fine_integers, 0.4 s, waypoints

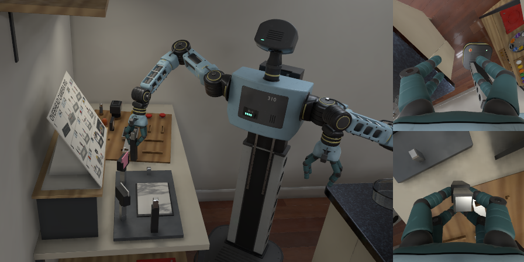R 258 -521 112, 23 5 -97, 23 -97 1, 19, tips 19 -16 130, 19 19 131, -19 5 130, -19 -4 131. L 361 300 300, 0 0 -100, 0 -100 0, 60, tips 19 38 131, 19 -38 131, -19 -37 131, -19 38 131. Base. Camera 1510 353 978, -81 -37 -46, -46 89 9
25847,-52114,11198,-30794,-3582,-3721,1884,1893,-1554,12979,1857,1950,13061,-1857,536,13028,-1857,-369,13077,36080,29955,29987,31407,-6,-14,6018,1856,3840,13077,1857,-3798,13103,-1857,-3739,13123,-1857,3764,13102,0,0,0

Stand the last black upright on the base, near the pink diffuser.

27170,-49512,14600,-30713,-5228,-3869,396,1878,1338,11325,1857,-2448,10061,-1857,-3305,9560,-1857,3675,9377,36078,29982,29982,31401,-8,-5,6028,1856,3871,13082,1857,-3730,13054,-1857,-3775,13124,-1857,3800,13104,-3,-1,1
